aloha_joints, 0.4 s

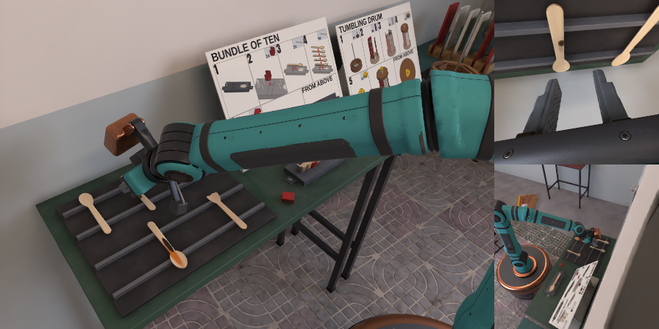R joints -41 2 113 -29 23 38, 644 450 68, 64 30 -71, -43 90 0, 36. Camera 42 538 618, 64 -39 -65, -49 -87 4
[-0.715, 0.037, 1.979, -0.505, 0.404, 0.659, 0.33]

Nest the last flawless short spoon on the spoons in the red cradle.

[-0.836, 0.159, 1.879, -0.985, 0.535, 1.315, 0.33]
